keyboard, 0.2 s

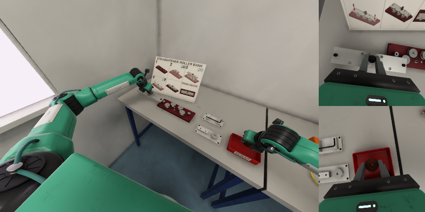R 455 506 266, 27 88 38, 82 0 -58, 39. L -73 482 673, 30 87 39, 80 0 -60, 21. Base. Camera 578, 0 68 73, 100 0 0

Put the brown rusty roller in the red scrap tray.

R> a2 f11 s2 x39 L> x20
